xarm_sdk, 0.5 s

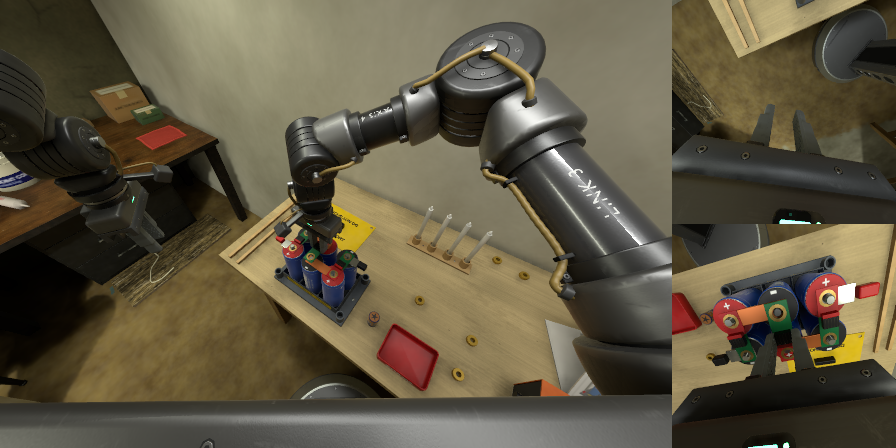R 465 41 197, 1 0 -100, 59 81 1, 22. L 405 370 303, 0 0 -100, -94 -35 0, 27. Base. Camera 128 0 676, 65 -1 -76, -1 -100 0
right.set_servo_cartesian([464.9, 41.1, 196.6, 179.6, 0.1, 143.9])
right.set_gripper_position(166)
left.set_servo_cartesian([405.0, 370.1, 303.0, 179.8, 0.2, -69.6])
left.set_gripper_position(210)
base.move(0.0, 0.0, 0.0)

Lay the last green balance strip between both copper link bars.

right.set_servo_cartesian([465.2, 38.0, 187.9, 179.6, 0.1, 143.9])
right.set_gripper_position(4)
left.set_servo_cartesian([405.0, 369.7, 303.1, 179.8, 0.3, -69.6])
